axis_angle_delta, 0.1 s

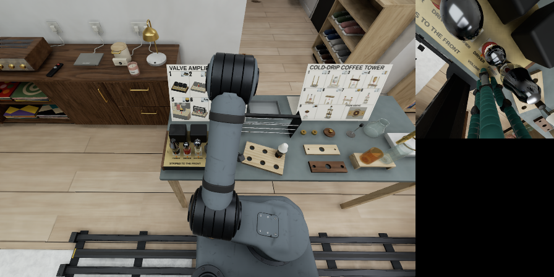R 362 118 75, 0 0 -100, 100 0 0, 25. Base. Camera 9 169 831, 53 0 -85, 1 -100 0

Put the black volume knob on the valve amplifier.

position: 0.0 0.0 0.2; gripper: 1.5
base: 0.0 0.0 0.0
